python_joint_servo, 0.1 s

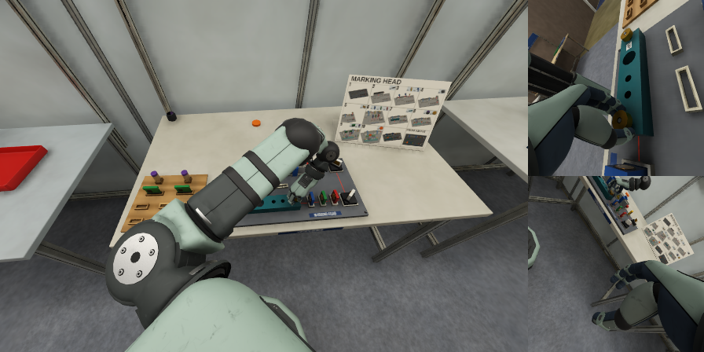R joints 149 36 -66 97 -69 -42 -80, 322 -485 182, 0 0 -100, 58 82 0, 51, tips 12 8 104, 20 71 105, 5 71 105, -8 34 56. L joints 104 -8 -21 60 -66 -74 -133, 468 197 59, 0 0 -100, 99 -14 0, 25, tips 13 -20 105, 21 -57 106, 5 -58 106, -8 -36 46. Torso joints 777. Base. Head 40 52. Camera 112 47 654, 47 40 -78, 64 -76 0
right.servo_j([2.597, 0.626, -1.159, 1.690, -1.203, -0.730, -1.403])
right.gripper.move(0.051)
right.move_thumb(0.012, 0.008, 0.104)
right.move_index(0.020, 0.071, 0.105)
right.move_middle(0.005, 0.071, 0.105)
right.move_ring(-0.008, 0.034, 0.056)
left.servo_j([1.820, -0.140, -0.366, 1.048, -1.148, -1.298, -2.326])
left.gripper.move(0.025)
left.move_thumb(0.013, -0.020, 0.105)
left.move_index(0.021, -0.057, 0.106)
left.move_middle(0.005, -0.058, 0.106)
left.move_ring(-0.008, -0.036, 0.046)
torso.move(0.777)
base.move(0.000, 0.000, 0.000)
head.move(0.700, 0.901)

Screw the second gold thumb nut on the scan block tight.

right.servo_j([2.597, 0.625, -1.159, 1.690, -1.203, -0.729, -1.403])
right.move_thumb(0.012, 0.007, 0.105)
left.servo_j([1.820, -0.122, -0.345, 1.047, -1.135, -1.305, -2.307])
left.gripper.move(0.029)
left.move_thumb(0.013, -0.017, 0.104)
left.move_index(0.020, -0.060, 0.105)
left.move_middle(0.005, -0.061, 0.106)
left.move_ring(-0.008, -0.035, 0.047)
